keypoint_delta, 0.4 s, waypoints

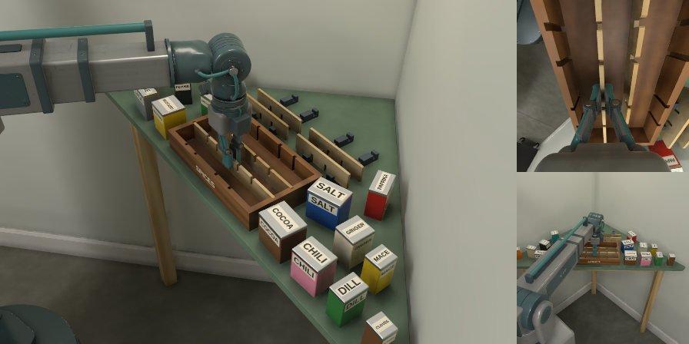R -53 666 792, -1 100 0, 81 0 58, 5. Camera 711, 0 66 75, 100 0 0

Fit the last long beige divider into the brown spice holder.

R499501500485500492515500513
